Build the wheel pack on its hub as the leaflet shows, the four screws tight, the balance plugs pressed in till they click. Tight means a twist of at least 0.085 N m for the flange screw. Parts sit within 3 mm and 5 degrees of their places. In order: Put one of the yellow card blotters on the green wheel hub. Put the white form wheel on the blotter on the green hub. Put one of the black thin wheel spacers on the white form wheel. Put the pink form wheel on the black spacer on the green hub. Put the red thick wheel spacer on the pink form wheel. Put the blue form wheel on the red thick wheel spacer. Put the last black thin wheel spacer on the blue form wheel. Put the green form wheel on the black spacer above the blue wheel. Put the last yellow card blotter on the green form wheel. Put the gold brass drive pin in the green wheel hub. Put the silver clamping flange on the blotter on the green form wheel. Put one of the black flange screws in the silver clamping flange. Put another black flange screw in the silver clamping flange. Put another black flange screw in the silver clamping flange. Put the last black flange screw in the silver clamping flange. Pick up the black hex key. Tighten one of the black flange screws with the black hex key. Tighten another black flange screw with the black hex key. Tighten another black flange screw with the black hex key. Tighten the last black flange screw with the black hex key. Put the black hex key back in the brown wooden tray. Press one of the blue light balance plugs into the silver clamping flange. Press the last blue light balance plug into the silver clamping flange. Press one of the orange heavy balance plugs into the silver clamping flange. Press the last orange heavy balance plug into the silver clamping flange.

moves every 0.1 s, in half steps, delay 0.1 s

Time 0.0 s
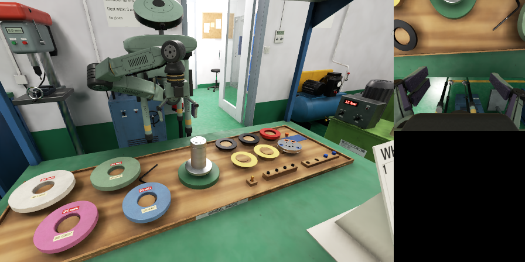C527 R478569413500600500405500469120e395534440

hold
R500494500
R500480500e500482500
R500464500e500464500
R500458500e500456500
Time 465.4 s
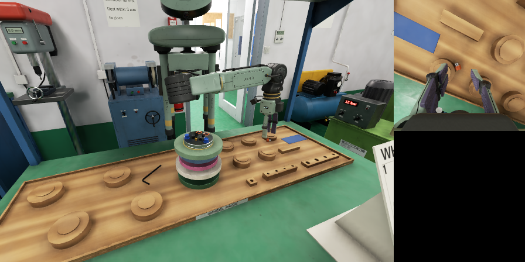C527 R573589421507600496431502427050e483536398

R515498493508586506500e522476507
R516502491504588502500
R518504493501586502500
R518504493500584500500e515478508
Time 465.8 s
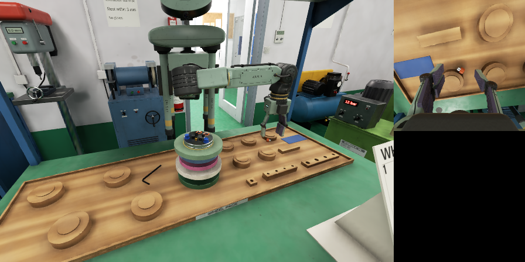C527 R577589419500600500401500483066e489531399

R515504493500572500500e510488505
R510502494500558500500e509516495
R507502496500534500500e506522492
Re502510496
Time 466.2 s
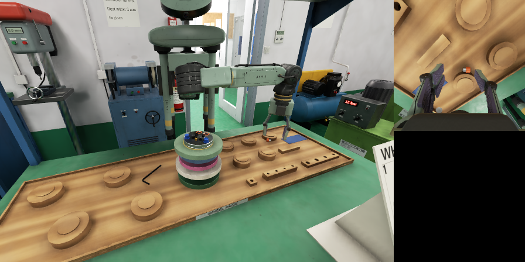C527 R580590417500600500408500538066e492530400

R500500500
hold
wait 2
R498506501
R497514500
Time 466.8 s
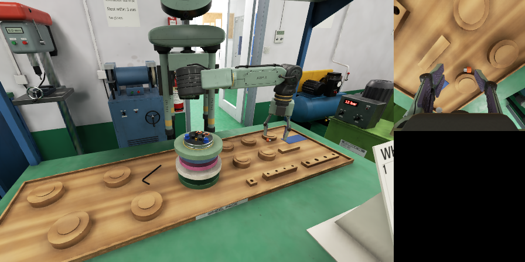C527 R580590417500600500408500540066e492531399

R499520498
R500520500499502498500
R500520500
R500518500500500500500
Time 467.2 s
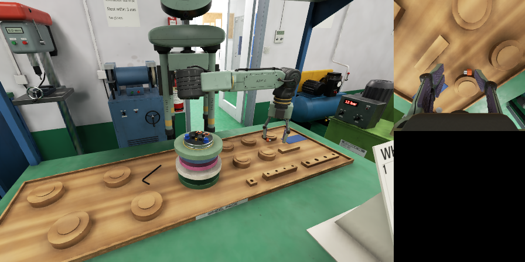C527 R580594417500600500408500540066e492533399

R500516500
R500512500500500500460
R500506500500500500460
R500502500500500500460
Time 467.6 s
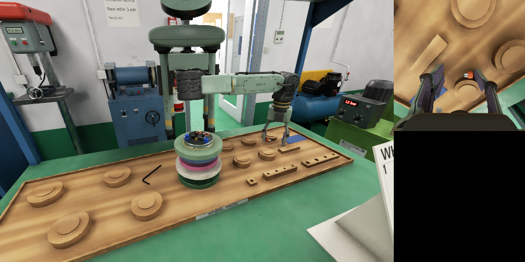C527 R580597417500600500409500540065e492534398

R500500500500500500460
R500500500500500500460
hold
hold
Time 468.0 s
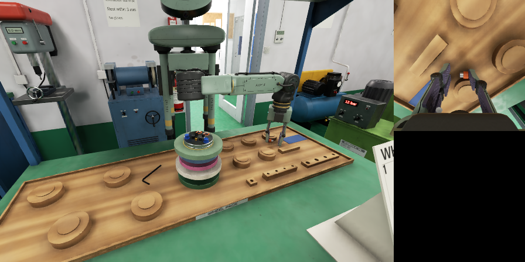C527 R580597417500600500409500540035e492535398

hold
hold
hold
hold
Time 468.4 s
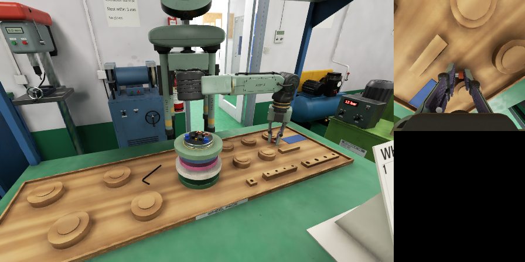C527 R580597417500600500409500540018e492535398

R500500500500500500490
hold
hold
hold
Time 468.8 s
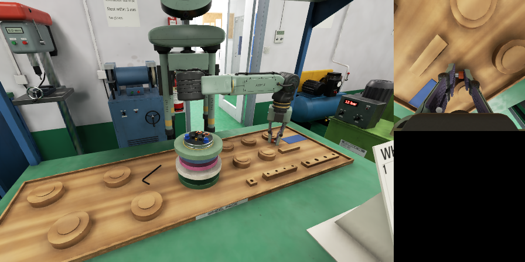C527 R580597417500600500409500540018e492535398

hold
R497500497
R495498491
R494498487
R493498485
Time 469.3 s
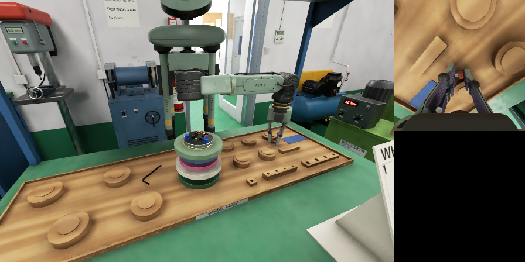C527 R580597416500600500409500540018e491535398

R493500482
R493502482
R495502485
R496502490
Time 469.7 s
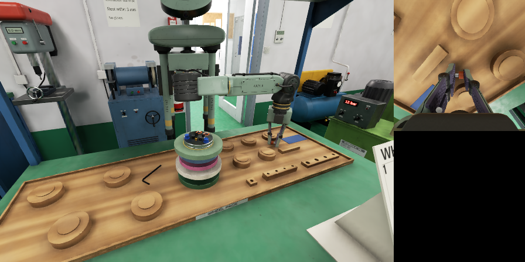C527 R578597413500600500408500540018e489535398

hold
R499500498500500500515
R500500500500500500509
hold
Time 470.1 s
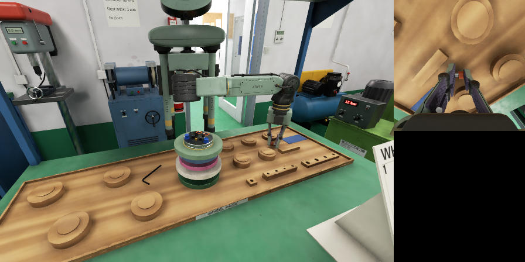C527 R578597412500600500409500540019e488536398

hold
R500498500
R500488500
R500476500500498500500e498484504
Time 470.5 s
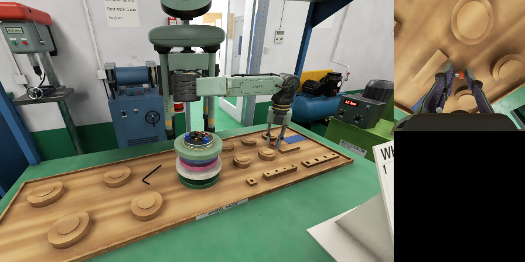C527 R578597412500600500409500540027e488536398

R500468500500492500500e497480505
R497466500500480500500
R494474502500452500500
R492488507500428500500
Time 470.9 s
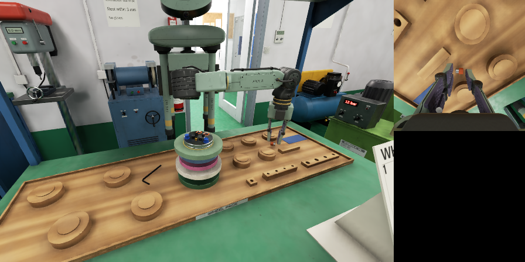C527 R577591412500600500406500534027e488533398

R492494507500416500500e499516496
R494494505500414500500e497514497
R494496505496414498500e492514497
R492502507492412494500e483518496
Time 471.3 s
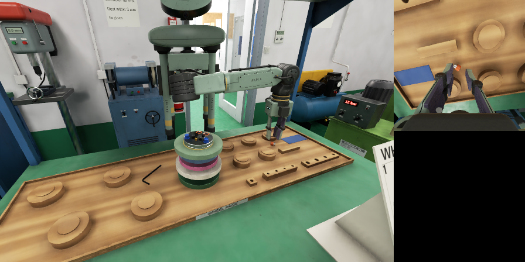C527 R576589413501600500403501477027e487536398

R492502507489412491500
R491504505488416489500
R493502504489426491500
R494502502492440494500
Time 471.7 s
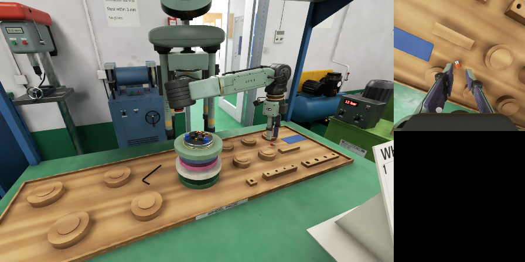C527 R574589414508600495435502424027e482541397

R498500501496466495500e490506501
R500502500499488498500
hold
R501500502
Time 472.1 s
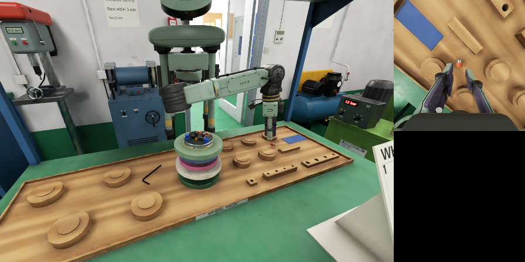C527 R573589414513599494460500408027e479543396

hold
hold
hold
R500498500
hold
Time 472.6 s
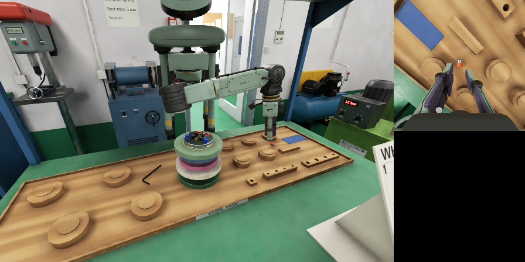C527 R573589415513599494460500408027e479543396

hold
hold
R502514499500502500500
R502526496
R502532496500502500500
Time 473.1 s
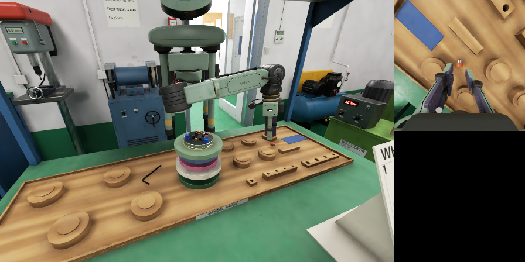C527 R574590414513599494459500409027e479543396

R502528496
R502522499500502500500
R501514502500502500473
R500506503500500500500
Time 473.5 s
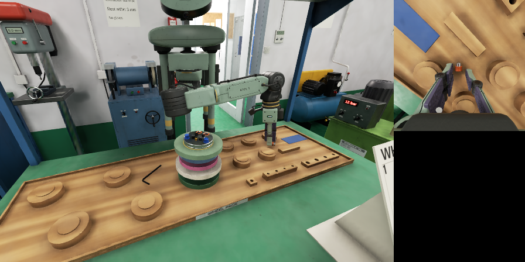C527 R574596414513599494458500409027e479547396

hold
R500500500
hold
hold
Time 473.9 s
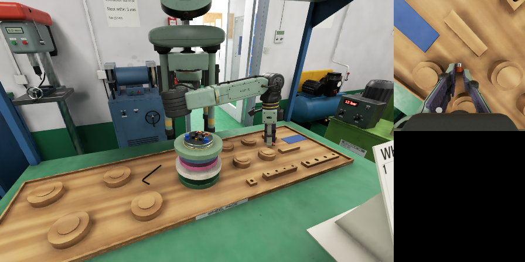C527 R574597414513599494458500409015e479547396

hold
hold
hold
hold
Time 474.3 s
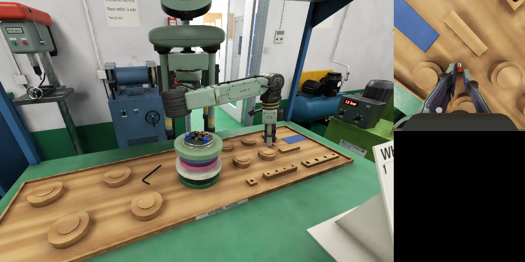C527 R574597414513599494458500409015e479547396

R500494500
R499488498501504502500
R496480495504516507500
R493476492509530513500
R491476487515548521500e527470503
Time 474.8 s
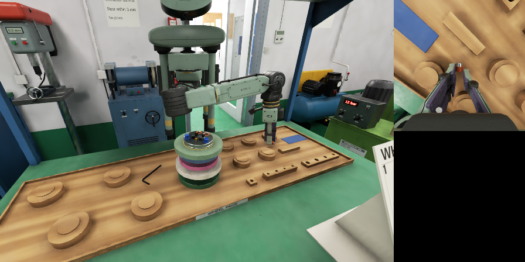C527 R574595414511599495454500411015e480546396

R487480485522564526500e530472504
R484482485529576528500e523486502
R484484485534578524500e508498501
R486484483537578518500e492506499
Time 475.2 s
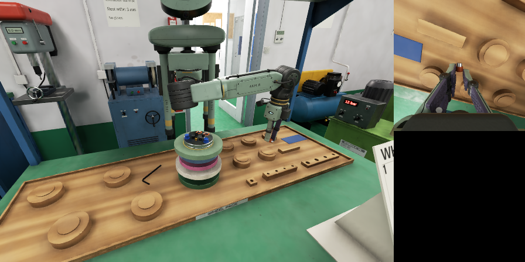C527 R571590411494599510420502440015e485541396

R486484483539580514500
R487484485539578509500
R488484484541580502500
R490482482542578493500e417534505
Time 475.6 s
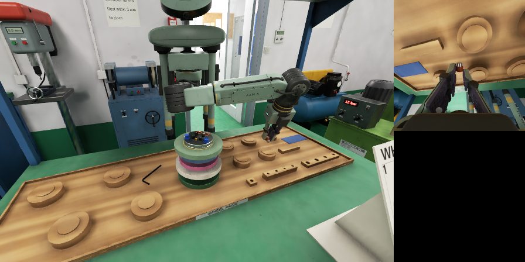C527 R568586407499591541400501495015e481544396

R490482482539578487500
R490480482538580483500
R493482482536578477500e380554535
R492482478532580473500
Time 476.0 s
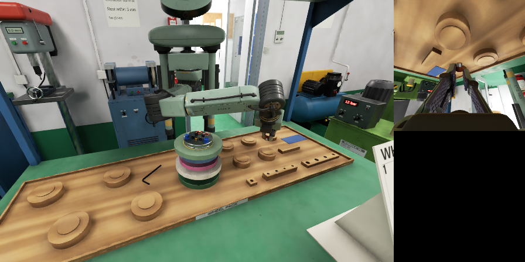C527 R566582404535575556414501551015e461553399

R492482478528582468500
R490482477521580463500e372558579
R489488475516580460500e383546588
R488506476510576460500e398528590
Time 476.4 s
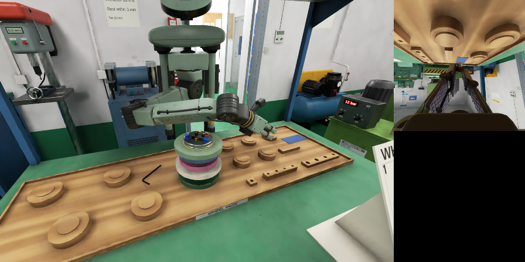C527 R565579399578552535459501591015e435564412

R489522478504572462500e417506582
R490526485501552473500
R493524495500528484500
R497526497499518490500
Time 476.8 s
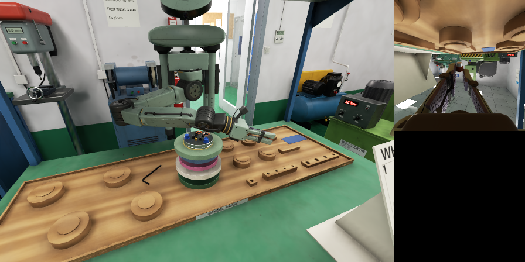C527 R562582394596528493507500600015e418566427

R499526498498514491500e518380487
R497524497498512494500e525370483
R496518498499508496500e522426489
R496514495e509478495
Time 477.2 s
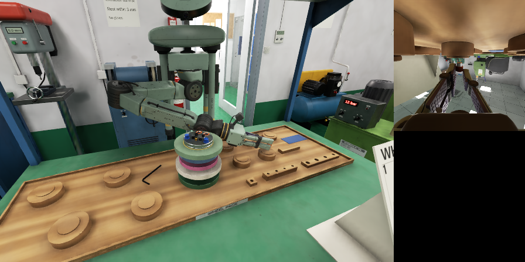C527 R562587393596522482518500598015e420545426

R500510497e502504496
R502506499e500508497
Re502506499
hold
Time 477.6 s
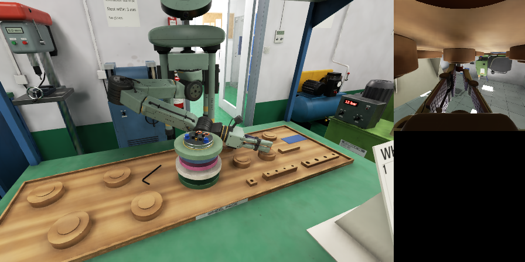C527 R561589393596521480520500598015e421544425

R500504500501500502500
hold
hold
R500500500500500500500
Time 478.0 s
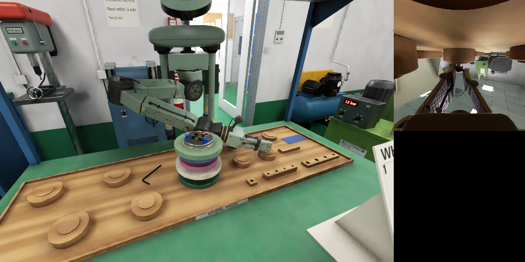C527 R561589393596520480521500598015e421544425

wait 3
R500502500500500500514
R500502500501500502513
R500504500e500504500
R501502502e496506501
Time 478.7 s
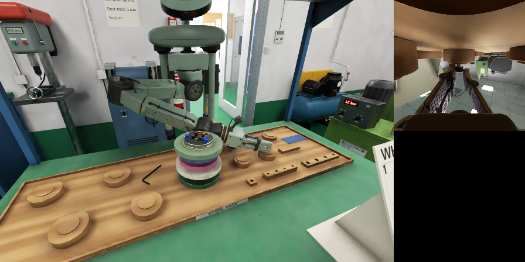C527 R561589393596521480521500598018e421543425

Re500502500
hold
R500498500
R500494500
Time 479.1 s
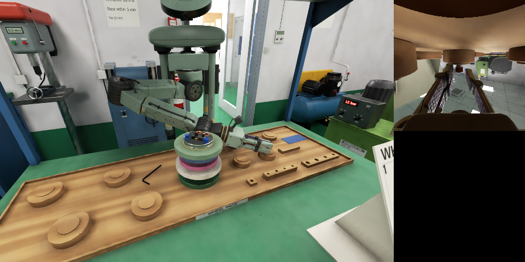C527 R561589393596521480521500598028e421544425

R501488502497498503500e495502504
R507480505495492510500e497500503
R513478509490484519505e505498496
R520484514485474532500e515498484
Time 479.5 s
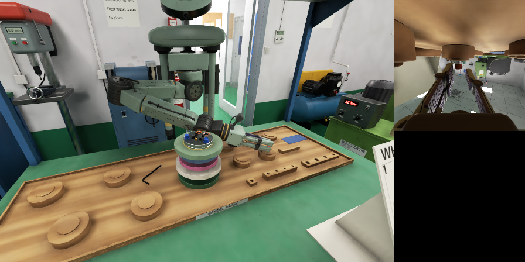C527 R562587393595524482518502598028e420544426

R524488519480464544500e534494468
R523494520476456552497e550476457
R519498518473452555500e569456451
R510498515472452556500
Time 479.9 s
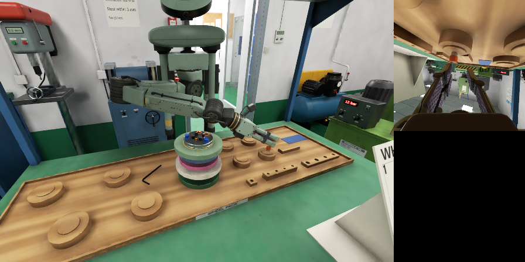C527 R567584397587550500491517598032e427541420

R502498509472452559500
R497498500472452559500e597446459
R493498492473452558500e602472456
R490498485473452558500e604488458
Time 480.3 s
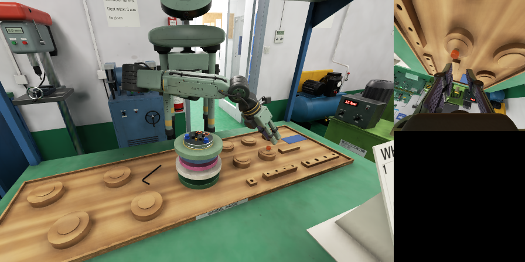C527 R568584399556582512448523582030e445529410

R486496481472454559500e608492463
R486498478473458552500e597502469
R489498478477464544500e584498481
R493500482485476532500
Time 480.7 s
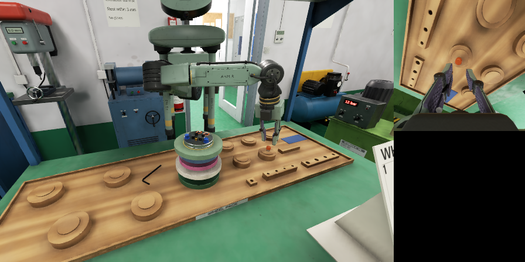C527 R565583395516598507418509556030e466528403

R495502488490486519500
hold
hold
hold
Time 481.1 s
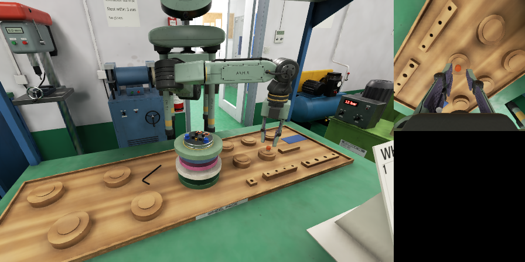C527 R564583393500600500411500545030e474527402

R502500499
hold
R500504500
R502510499
R502518499
